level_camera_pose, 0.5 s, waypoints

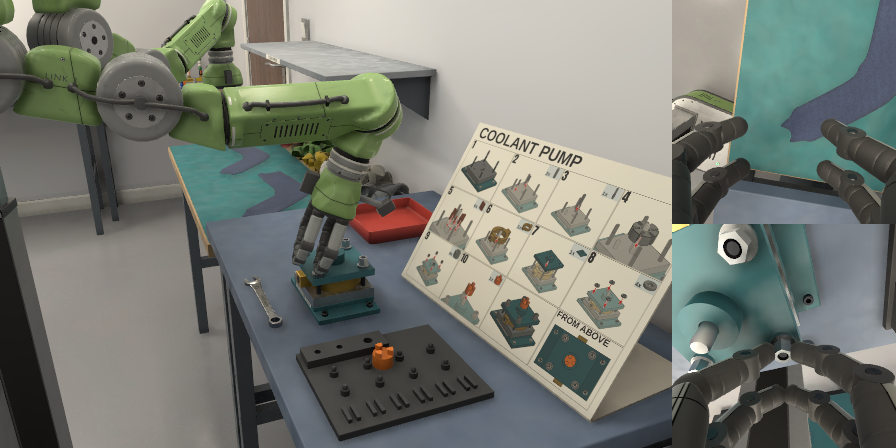R -46 388 801, -37 93 -2, 7 0 -100, 9, tips 18 -13 146, 18 12 145, -18 7 144, -18 -7 144. L -280 310 1434, 0 100 0, 86 0 51, 55, tips 19 35 146, 18 -36 146, -18 -35 147, -18 35 146. Base. Camera 481, 0 38 93, 100 1 0
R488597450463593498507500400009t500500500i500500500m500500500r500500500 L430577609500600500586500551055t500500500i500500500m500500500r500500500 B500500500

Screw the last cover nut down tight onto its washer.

R490597454482593533413500451000t501516494i500482492m500487494r500514493 L430577608i500499500
